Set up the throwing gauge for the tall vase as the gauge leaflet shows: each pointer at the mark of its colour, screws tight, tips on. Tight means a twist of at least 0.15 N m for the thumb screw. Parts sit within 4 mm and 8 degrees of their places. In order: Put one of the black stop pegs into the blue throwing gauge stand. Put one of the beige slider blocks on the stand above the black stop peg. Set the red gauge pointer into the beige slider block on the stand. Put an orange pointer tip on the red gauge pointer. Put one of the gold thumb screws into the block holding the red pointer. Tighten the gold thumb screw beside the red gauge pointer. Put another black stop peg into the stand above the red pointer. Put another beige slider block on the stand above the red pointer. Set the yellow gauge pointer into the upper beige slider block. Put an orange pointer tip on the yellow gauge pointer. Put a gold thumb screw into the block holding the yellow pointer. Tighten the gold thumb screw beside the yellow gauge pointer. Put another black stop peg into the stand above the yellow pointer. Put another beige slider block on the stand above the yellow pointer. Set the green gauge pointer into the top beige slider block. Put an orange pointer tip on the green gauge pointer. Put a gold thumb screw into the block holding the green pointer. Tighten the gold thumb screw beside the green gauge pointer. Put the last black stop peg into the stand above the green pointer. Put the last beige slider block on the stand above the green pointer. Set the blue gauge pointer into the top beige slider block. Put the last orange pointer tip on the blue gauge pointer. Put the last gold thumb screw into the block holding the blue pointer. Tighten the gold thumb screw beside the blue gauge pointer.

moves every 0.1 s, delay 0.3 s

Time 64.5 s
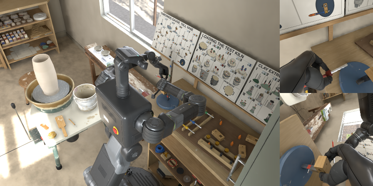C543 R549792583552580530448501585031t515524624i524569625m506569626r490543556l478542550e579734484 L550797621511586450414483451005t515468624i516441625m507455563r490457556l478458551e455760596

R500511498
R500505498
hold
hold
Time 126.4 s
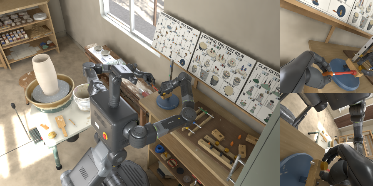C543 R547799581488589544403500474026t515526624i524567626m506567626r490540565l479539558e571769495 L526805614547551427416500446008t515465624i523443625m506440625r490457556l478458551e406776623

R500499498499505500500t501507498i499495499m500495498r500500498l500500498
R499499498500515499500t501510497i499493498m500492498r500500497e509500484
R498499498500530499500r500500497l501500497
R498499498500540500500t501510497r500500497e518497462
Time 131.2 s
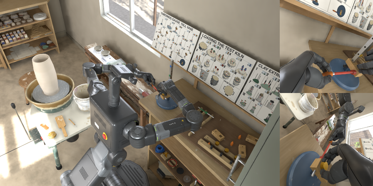C543 R546799581537589525443501582019t515531624i524565625m506565625r490540558l479540553e577759479 L526805614547551427416500446008t515465624i523443625m506440625r490457556l478458551e406776623

R501499501501525499500
R501499499500512499500t501508497m500497499
Rt501510497i499495498
Ri498494498
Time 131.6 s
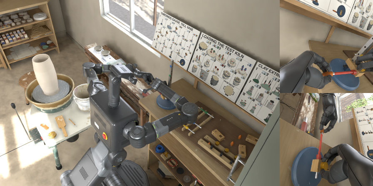C543 R545798581545589503494500600019t516531624i524564625m506565625r490542556l478541551e573755490 L525805614547551427416500446008t515465624i523443625m506440625r490457556l478458551e406776623

hold
hold
R501499499500497500500t500505499i500496500m500498500
R501499498500491500500t500501500i500499500m500499500
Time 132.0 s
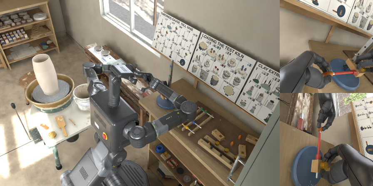C543 R546799581546589500500500600019t516531624i524565625m507565625r490543556l478541551e571755493 L526805614547551427416500446008t515465624i523443625m506440625r490457556l478458551e406776623

R501500497499475501500t500499500i500501500m500501500
R502500495499459501500t499499500i500502500m500502500e516508466
R502499495500454501500t499498500i500502500m500503500e514503466
R501498496501457501500e510504473
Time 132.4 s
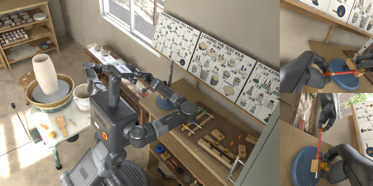C543 R546798581546589504492500600020t517530624i524565626m507565625r490543556l478541551e572755491 L526805614547551427416500446008t515465624i523443625m506440625r490457556l478458551e406776623

R500498497501460501500i500500499
R501498497501460501500
R502498498501461501500e501520501
R503498498501458501500i500497499
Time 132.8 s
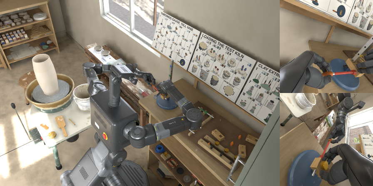C543 R546799581536589528437501578025t516528624i524569626m507567625r490543556l478541551e577757479 L526805614547551427416500446008t515465624i523443625m506440625r490457556l478458551e406776623

R503498498501454501500i500495499
R503498499500451501500t500499500e487513534
R502498500500449501500t499499500i499501500m500501500r500499503l500499502
R501497500501459501500t499504500r500498510l501498508
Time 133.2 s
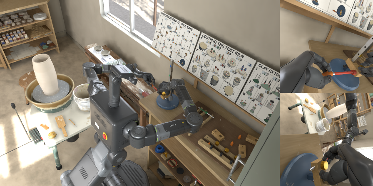C543 R547799580515589543405501531026t516528624i525569625m507568625r490543556l478541551e577765479 L526805614547551427416500446008t515465624i523443625m506440625r490457556l478458551e406776623

R500498499501476501500
R500498499500490500500i500502500
Rt500499500
R499499499500501499500t501503499i500499500m500498500r500500499
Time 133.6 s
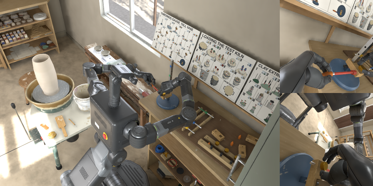C543 R547799581486589544405500470025t515529624i524569625m507569625r490540563l479539557e571768495 L526805614547551427416500446008t515465624i523443625m506440625r490457556l478458551e406776623

R499499499500505499500t501508498i499496500m500496499r500500497l500500498
R499499498500516500500t501511497i499495499m500495498
R498499498500530500500r500500497l501500497e516499469
R497499497500539500500r500500497
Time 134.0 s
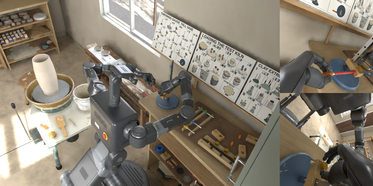C543 R546799581485589543406500466025t515530624i524570625m507569625r490541566l479539559e570768497 L526805614547551427416500446008t515465624i523443625m506440625r490457556l478458551e406776623

R496498497501542500500i500497500m499496500l501501498
R496498499501542501500r500500497l500500498
R496498500501542501500m500496499l500500498e507477477
R496498500501540500500t501509498r500500497l500500498e503470485
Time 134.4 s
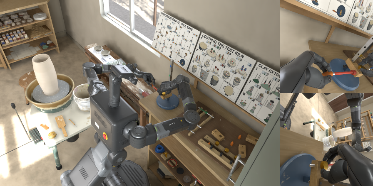C543 R547799581505589544400501509019t515533623i523567624m507567624r490540561l479539556e575768487 L526805614547551427416500446008t515465624i523443625m506440625r490457556l478458551e406776623

R497498500501539500500e499468494
R497499500501538501500i499496499m500496499r499501498l500501498e497481503
R497499501501540501500e494491514
R498499502501542500500
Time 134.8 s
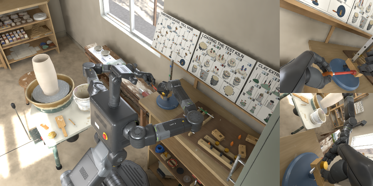C543 R546799581529589535422501562019t515533624i524567625m506566625r491540558l479540553e578759478 L526805614547551427416500446008t515465624i523443625m506440625r490457556l478458551e406776623

R499499503501543500500r500501499l500501499
R500498502501539500500
R501498501500527499500
R501499500500513499500t501506498i500498500m500498499
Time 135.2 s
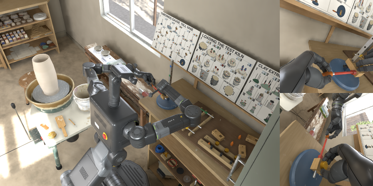C543 R546799581543589515467500594019t515533624i523567625m506566625r490541557l479541552e575753482 L526805614547551427416500446008t515465624i523443625m506440625r490457556l478458551e406776623

R501499499500502500500t500502500i500499500m500499500
R502499498500491500500t500499500i500501500m500501500
R502500496499473500500t500499500i500502500m500502500
R502500495499459500500t500499500i500503500m500503500e515508468
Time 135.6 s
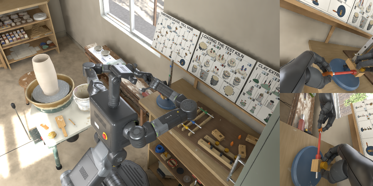C543 R545798581545589501498499600019t515532624i523567625m506565625r490542556l478541551e571751492 L526805614547551427416500446008t515465624i523443625m506440625r490457556l478458551e406776623

R502499495500456500500t500499500m500502500e513503468
R502498496501459500500e509504476
R502498497501461501500t500496500r500500503l500500503e506514487
R503498498500462501500t500496500i500499500r500499504l500499503
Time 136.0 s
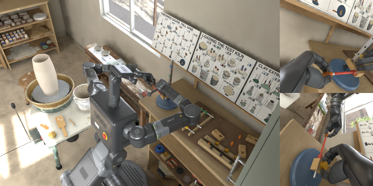C543 R546799581543589515466501594023t515530624i524569625m506567625r490542556l478541551e575753484 L526805614547551427416500446008t515465624i523443625m506440625r490457556l478458551e406776623

R503499498500463501500t500496500r500499507l501498506e502538504
R503499498500460501500
R503500498500455500500r500499504l500500503
R503498499501451500500r500500502l500500502
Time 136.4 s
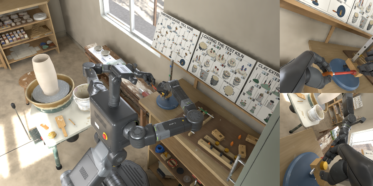C543 R546798581527589537418501557028t515526624i523569625m506568625r490541560l478541554e577757477 L526805614547551427416500446008t515465624i523443625m506440625r490457556l478458551e406776623

R503499499500450500500t500501500i500501500r500500502
R502499499500460500500t500505500i500497500m500496500
R501498499500475500500
R500498499499489500500t500505500m500496500l500500501
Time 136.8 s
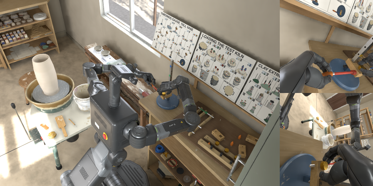C543 R547799581503589546400501505029t515525624i524569625m506568625r490540565l478540558e575770486 L526805614547551427416500446008t515465624i523443625m506440625r490457556l478458551e406776623

Rt500504500i500497500m500495500e496494506
R500499498500501499500t500499500i500497501m500501500
R500499498500505499500i500497501m500501500
R499500498500516500500t500505499i500500499m500497499
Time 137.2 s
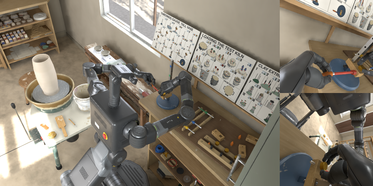C543 R546799581484589543406499465021t515529625i524566625m506565625r490540566l479539559e569770498 L526805614547551427416500446008t515465624i523443625m506440625r490457556l478458551e406776623

R498499498500530500500t501510498i500498499m500494499r500500498l501500498
R498499498500539500500t501510497m500494498r500500497e518499463
R497499498501542500500t501509498i499496499m499494498r500500497l501500497
R497499499501542500500t501510497i499495498m499493497r500500497
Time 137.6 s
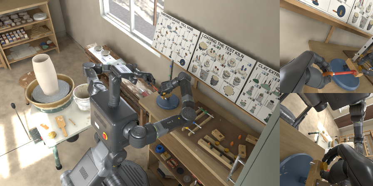C543 R546799581491589544402500480020t514530624i524565625m507565626r490540566l478539560e571769495 L526805614547551427416500446008t515465624i523443625m506440625r490457556l478458551e406776623

R497499500501541500500r500500497l500500498
R498498501501540500500r500500497l500500498
R498498501501539500500r500500497l500500498
R498499500501538501500t500507499i499497500m500495499l500501498e497481504
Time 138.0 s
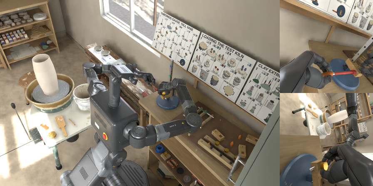C543 R546799581518589542407501538018t515532624i524565625m506564625r490540562l479540556e577767481 L526805614547551427416500446008t515465624i523443625m506440625r490457556l478458551e406776623

R498499501501540501500t500507498r500501497l500501498e494489514
R499499502500542500500t500507498l500501498
R499499502500544500500m500495498l500501498
R500499502501540500500r499501499
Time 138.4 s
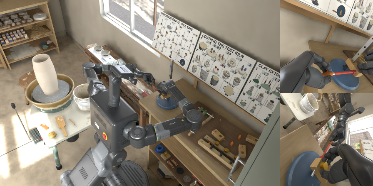C543 R546799581537589527441500580019t515531624i524566625m506564626r490540559l479540554e577758478 L526805614547551427416500446008t515465624i523443625m506440625r490457556l478458551e406776623

R501499501501527499500
R501499499500513499500t500509498m500495498r500502499
R501499498500505500500t500510497i500496499
Rt500511497m500494498
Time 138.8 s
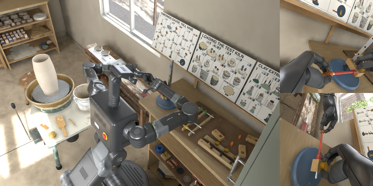C543 R545799581545589505488500599019t515531624i524565625m506564625r490541557l478541552e573754489 L526805614547551427416500446008t515465624i523443625m506440625r490457556l478458551e406776623

R501499499
hold
hold
hold
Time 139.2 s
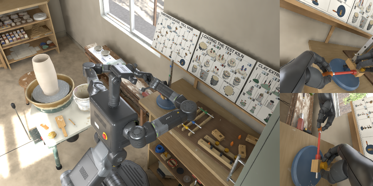C543 R546798581545589500501500600019t515531624i524565625m507564625r490543556l478541551e571753492 L526805614547551427416500446008t515465624i523443625m506440625r490457556l478458551e406776623

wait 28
Rt499511497i499496499m500493497
hold
hold
hold
hold
hold
hold
hold
hold
hold
hold
hold
hold
hold
hold
hold
hold
hold
hold
hold
R501499498500496500500t499507498i499498499m499496498
R501499498500491500500t500502500i500499500m500499500
R501500497500475500500t500499500i500501500m500501500 L501498498
R501500496500460500500t500499500i500501500m500502500
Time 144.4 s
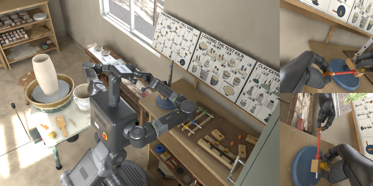C543 R546798581546589500500500600019t515531624i524565625m507564625r490543556l478541551e571753493 L526805614547551427416500446008t515465624i523443625m506440625r490457556l478458551e406776623

R501499495500455501500t500498500i500502500m500503500e514503466
R501498496500458501500t500497500i500502500m500503500
R501497497501461501500t500497500i500502500m500503500 L499499498
R501498497501462501500i500502500
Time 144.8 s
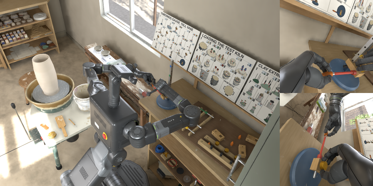C543 R546799581543589517462501593022t515529624i524567625m507565625r490543556l478541551e575756485 L526805614547551427416500446008t515465624i523443625m506440625r490457556l478458551e406776623

R502498498501462501500e501536503
R503498498501459501500e496540514
R503499498500454501500t500499500i500498500r500499501l500499501
R503499499500451500500i500497500r500500503l500499504
